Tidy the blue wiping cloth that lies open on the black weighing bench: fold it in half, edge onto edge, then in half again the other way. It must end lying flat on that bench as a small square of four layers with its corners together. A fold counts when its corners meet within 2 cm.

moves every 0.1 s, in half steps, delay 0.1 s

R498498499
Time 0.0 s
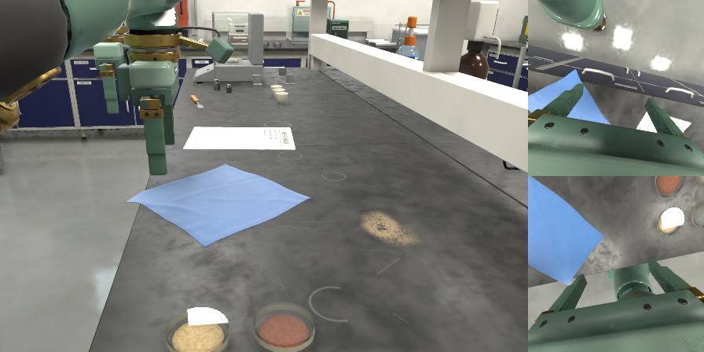C523 R466553388500600500511500401110e458505317 L422555474500600500489500599110e351496482

L513504489500506500500
L537512475500516500500
R500500500 L561520460500526500500
L580524450500532500500
L588528443499534497500
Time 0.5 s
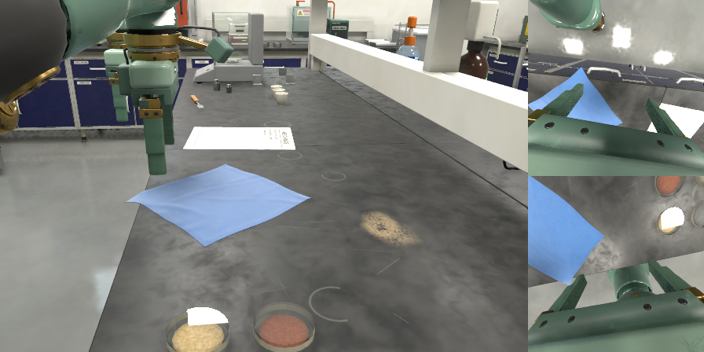C523 R466552388500600500511500401110e458505317 L437559465499600501510500599110e366494486

L592530441499532497500
L592530441499532497500e616504500
L590532440499532497500e616518500
L589536442497530496500e613532498
L589540442497530496500e612546495
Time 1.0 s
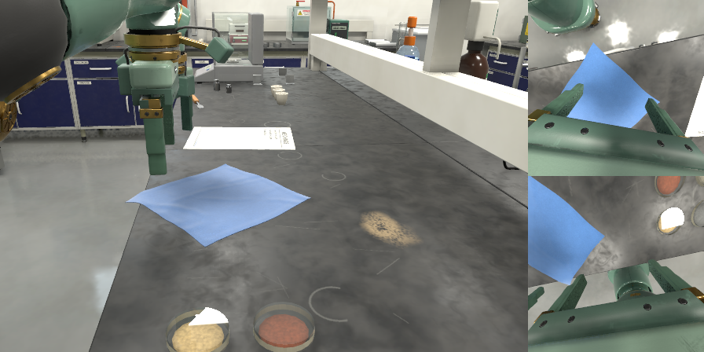C523 R466552388500600500511500401110e458505317 L459567451499600501536500593110e399496485

L585548444499532497500e609558494
L582554447499532497500e603562486
L571556454499530497500e585562487
L554554464499528497500e567556487
L533538477499520497500e540536490
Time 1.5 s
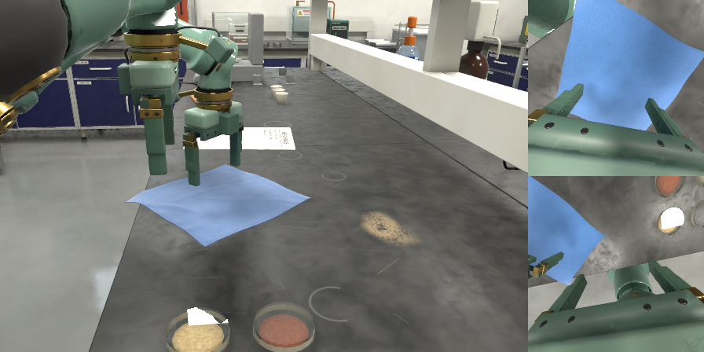C523 R466553388500600500511500401110e458505317 L479581438499600501561500579110e424511481

L515516490e514518499
Le502504501
L500498500498500499500
hold
hold
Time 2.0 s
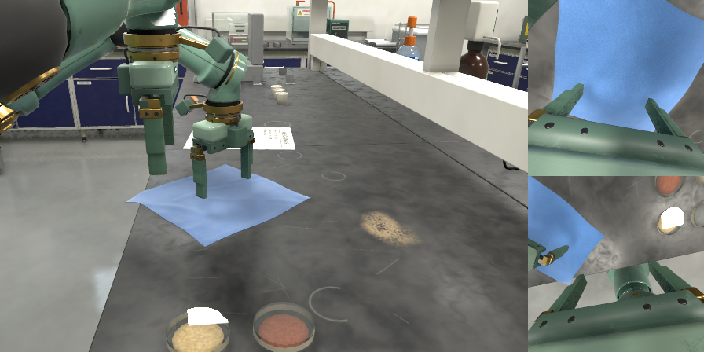C523 R466553388500600500511500401110e458505317 L481584436500600500564500577110e426513481

L497510501
L497526501
L498536499
L498534499
L498526499
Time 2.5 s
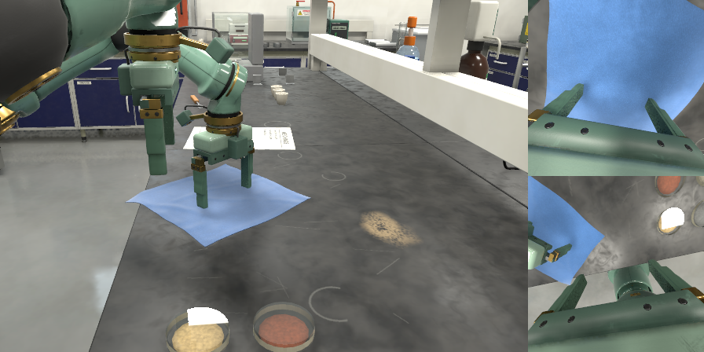C523 R466553388500600500511500401110e458505317 L481590436500600500564500577110e428516481

L498520499
L498514499
hold
hold
L497514501
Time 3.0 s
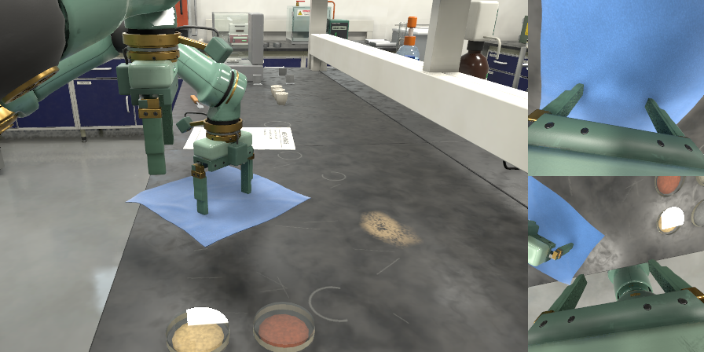C523 R466553388500600500511500401110e458506317 L481592436500600500564500577110e428517481

R500500500500500500493
R505502498500506500500 L500512496500504500500
R514506496501518503490 L503510490500510500500
R521510491503528504500 L506508481500520500500
R528514486504532505489 L509508471500528500500
R532516483504536505500 L512508466500532500500e525514484
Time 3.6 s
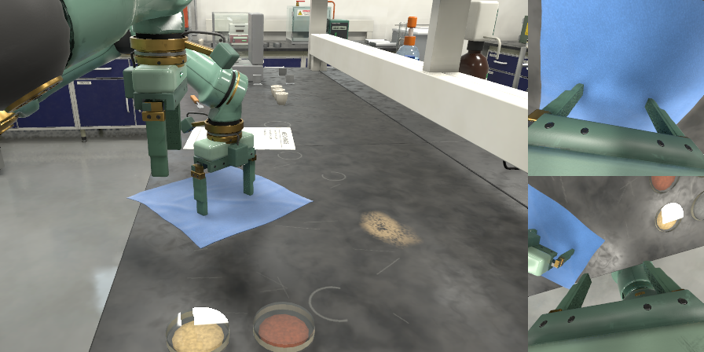C523 R469554386498600501495501400082e460508314 L482592433500600500571500570110e430517479

R534518480503536506490 L512508466500532500500
R535520483503536506500e509512487 L511508467500532500500e524522486
R535522485504536505490e511522481 L511508467500532500500e522522485
R535522490503536504500e514528487 L510508474500528500500e519518486
R535524494503538506489 L508508477500522500500
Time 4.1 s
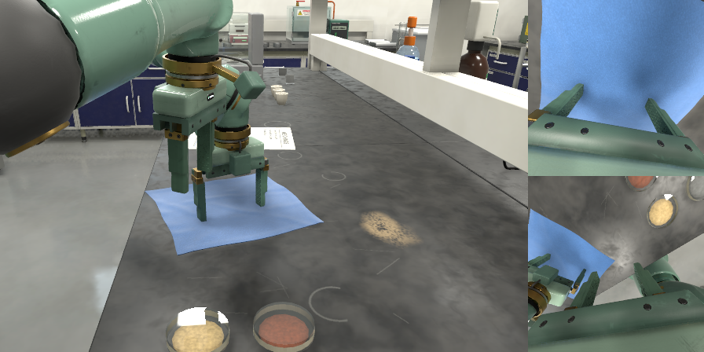C523 R478560382494600506462504408062e463514310 L485592425500600500589500546110e436521474

R535528503503536506500 L505498487500514500500
R534528509504536505490 L501480494498506499478
R531528519503536504500 L495464513493502496500
R527528526503536504495 L485458540488500493460
R525532537503536504500 L477464563482502492475
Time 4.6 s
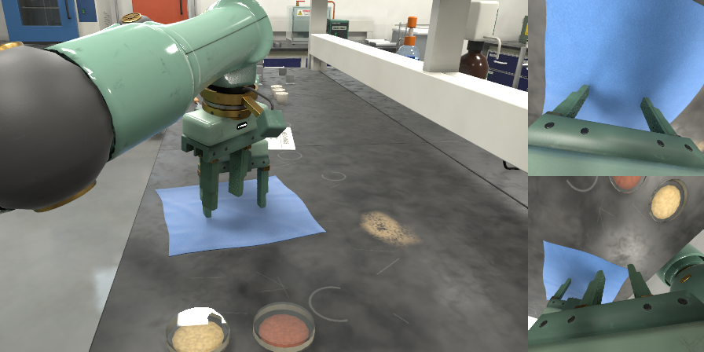C523 R489569385492599512430503429036e466521312 L485586426502600496592500538068e432520478

R524534543504536505500 L473468574479502493469
R520534550504536505500 L472474580477502492500e418532578
R518534555504536505500 L471480582477502492500e412542573
R513532555503534504500 L472490576477502492500e419542556
R511528547504528502500 L478498561480502491500e432538540
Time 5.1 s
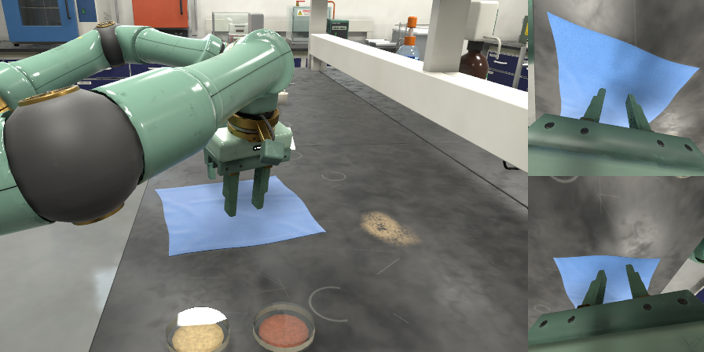C523 R494578399491598517410500457036e466530325 L478580447510596474593500536037e410528498

R506522531504518502500 L486506538487500495500e458530523
R502520513 L494514515
R499514502501502498500 L496514503
hold
hold
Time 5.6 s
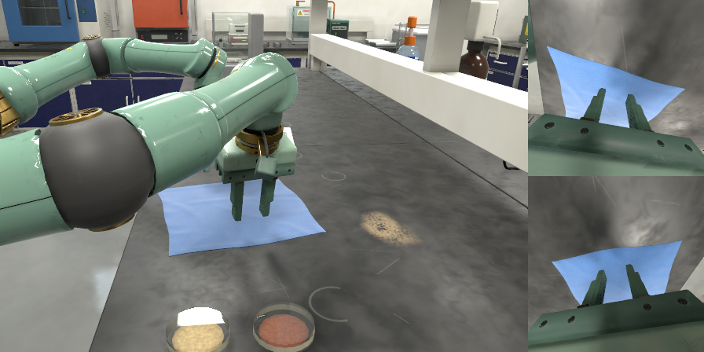C523 R495583403493598519406500465036e466533328 L476582452512594468593500536037e404533501

L500500500
hold
hold
hold
L499498497
hold
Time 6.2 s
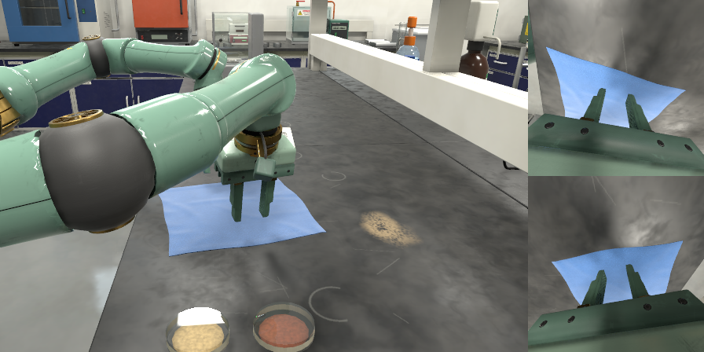C523 R495583403493598519407500464036e466533328 L476582452512594468593500536037e404533501

L498498499
R498498499
hold
R498504499 L500502500500502500500
R498524499500506500500 L502518505500508500500
R498542499500512500500 L504532509500512500500
R500540500 L505534507
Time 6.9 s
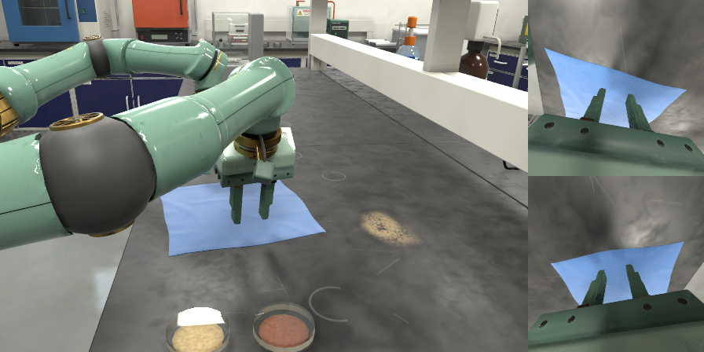C523 R495587402493598520405500467036e467536327 L477585453511594468595500532037e405534501

R498530499500504500500 L501530503
R498522499 L497522501
R498518499 L497518501
hold
L498510499500500500497
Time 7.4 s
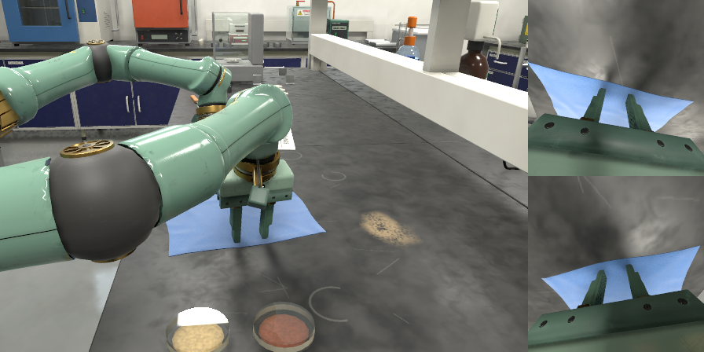C523 R495593402494598520404500470036e467539326 L477591454511594467595500530037e405535501

R499510502 L498510499500500500496
hold
L500510500501500503503
hold
hold
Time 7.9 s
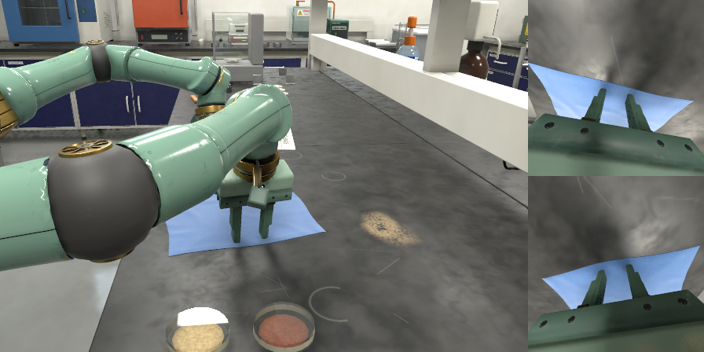C523 R495593402494598520404500470036e467539327 L477591454510594467595500530036e406535501

R500508500500500500490 L500508500500502500490
R500506500500500500490 L500506500500502500490
R502506501500500500492 L500506500500500500490
R502506501500498500490 L500506500500498500490
R500506500500498500491 L499506502502500501491
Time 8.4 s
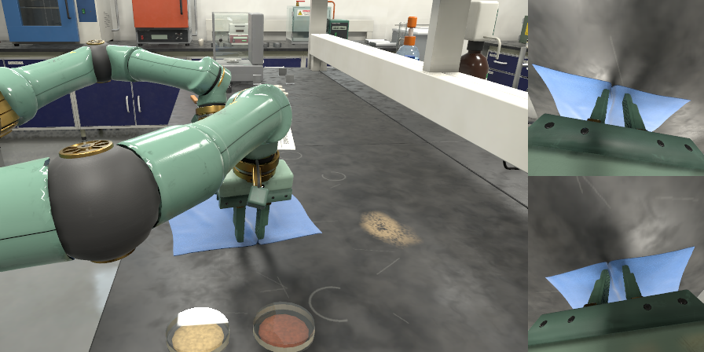C523 R495593402494598520404500470016e467539327 L477591454511594467595500530016e405535501

R500506500500500500492 L499506502502502501492
L499506502500500500500
R500506500500500500495 L499506502499498502495
hold
L499506502502500501500
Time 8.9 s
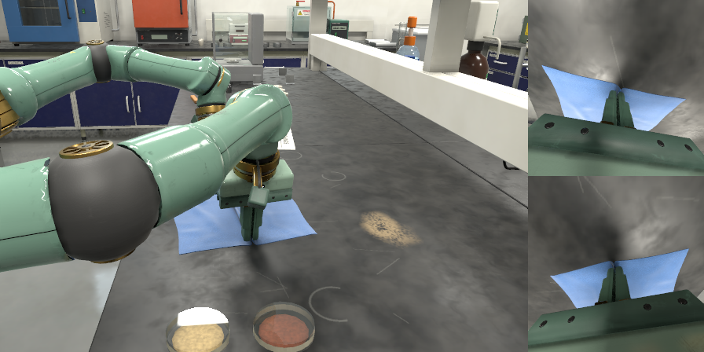C523 R495593402494598520405500470002e468539326 L477591454511594467595500530002e405535501

hold
R500506500
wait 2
R500486500 L502486501
R502462501500502500500 L505462503500502500500
R503432499500504500500 L511432501500504500500
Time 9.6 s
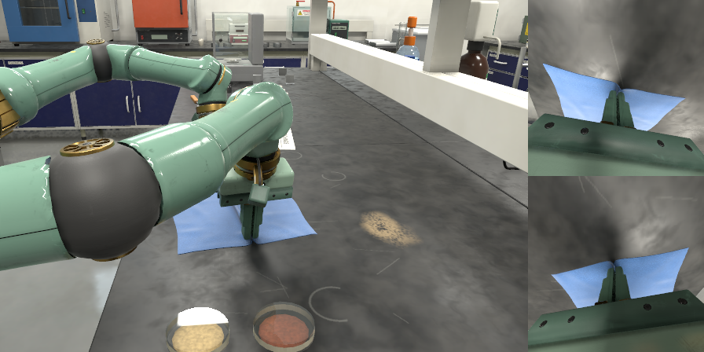C523 R496589403494598520404500471002e467537327 L478587454510594467596500530002e406534501

R502414496498506499500 L515414501500506500500e517470486
R506410497498510499500 L526410503502510501500e528466481
R510414499500512500500 L536416506502514501500e540466472
R515424497500518500500 L548424508500518500500
R517432498500522500500 L558432507500520500500
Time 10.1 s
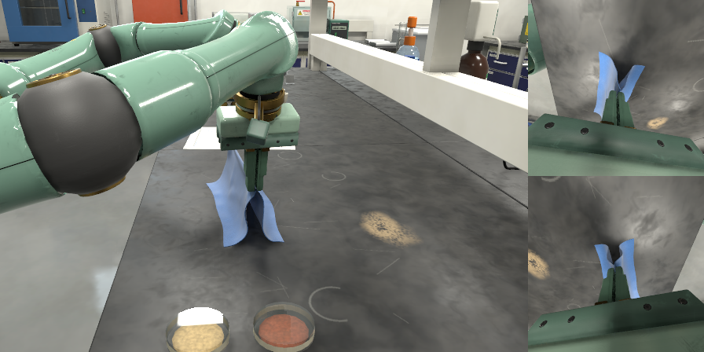C523 R498566402496598521402500481002e463524330 L486564455506594466598500518002e414525494

R521448500500526500500 L569448508502524501500
R522466501500528500500 L573464508503528499500
R520484502498524499500 L562484507501524498500e580528441
R513494501498518499500 L545498504501516498500e561542456
L522506505e531522476
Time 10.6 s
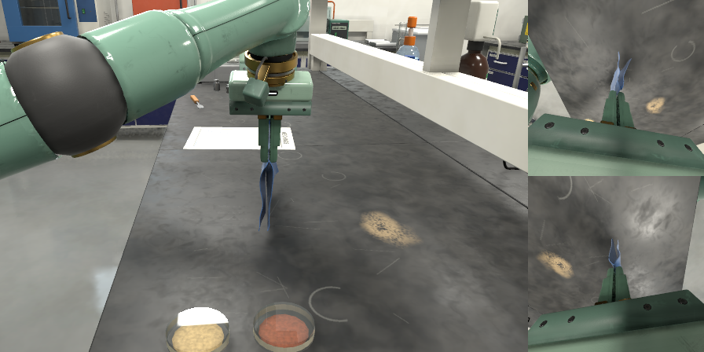C523 R503558403501598521400500503002e460520335 L503556457499594465600500497002e434525478

hold
hold
hold
L499500502500502500500
R498500499500502500500
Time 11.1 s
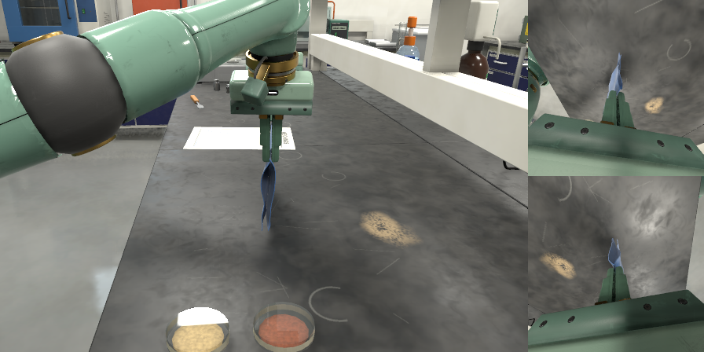C523 R503558403501598521400500504002e460520335 L504556457499594465600500496002e435526477

R498498499
hold
L500500500
hold
hold
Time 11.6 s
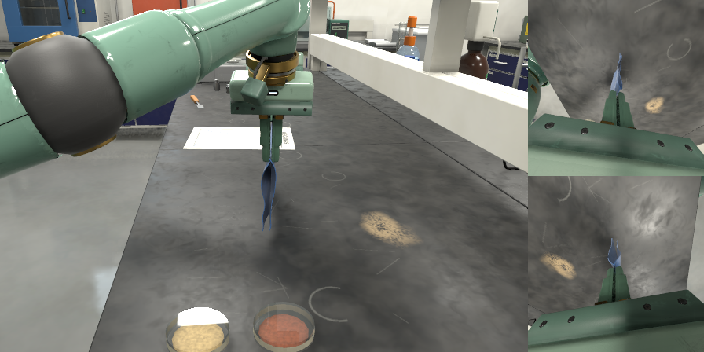C523 R503558403501598521400500504002e460520335 L504556457498594465600500496002e436526477

hold
hold
hold
hold
hold
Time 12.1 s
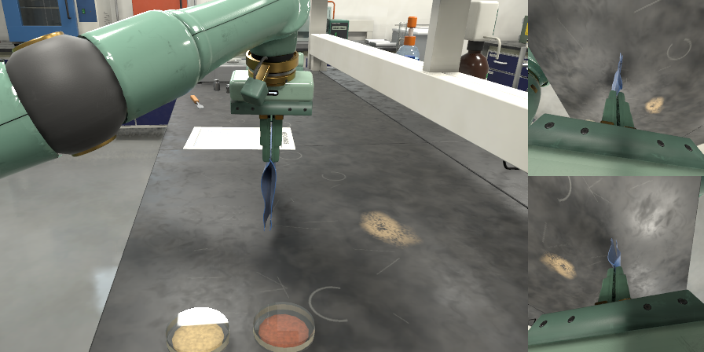C523 R503558403501598521400500504002e460520335 L504556457499594465600500496002e436526477

hold
hold
hold
hold
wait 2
R482506499499500493500 L481504501501500494500
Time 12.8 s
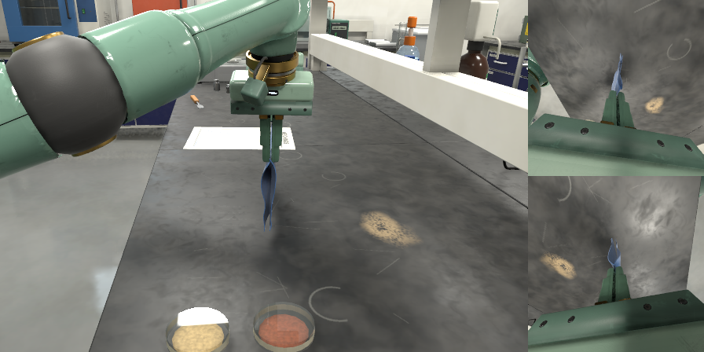C523 R503558403501598521400500504002e460520335 L504556457499594465600500496002e436526477

R466512500498500487500 L465512501501500487500
R457512499499500486500 L457512504500500484500
R454514500500500484500 L455514503498500483500
R441524499500500475500 L442522502499500477500
R425530500499500468500 L426528505499502468500e384532573
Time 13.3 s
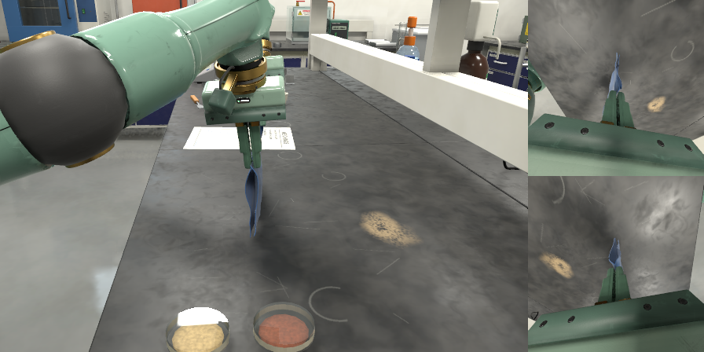C523 R492563403517596520402517504002e463519323 L493561457514593466599484496002e418532494

R417536502498500462500 L419534506499502461500e365528567
R422546501497500460500e498496504 L420544504497500460500e359536553
R432558499497500464500 L430556503498502462500e371544536
R438564500497500469500 L437562502498502467500
R443564500498500471500 L442560502499500470500
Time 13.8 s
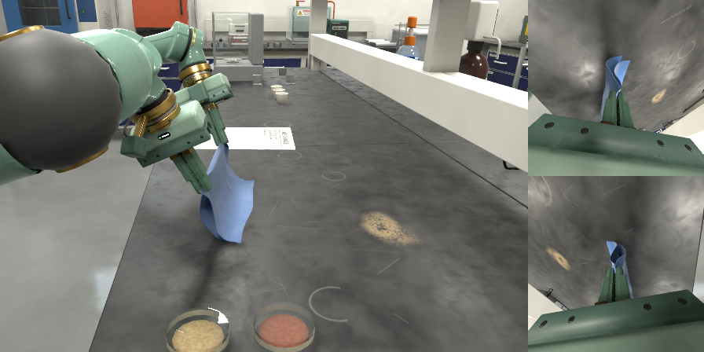C523 R473577404549585519413549504002e463518325 L474575458544582464587451496002e384542506

R448558499499500472500 L445556504499500472500
R455548498499500477500 L455548503499500477500
R462540498499502481500e493500530 L463538500500500479500e430534491
R471530498499502486500e482502545 L470528501501500485500
R478520499497502489517 L477518501500500491517
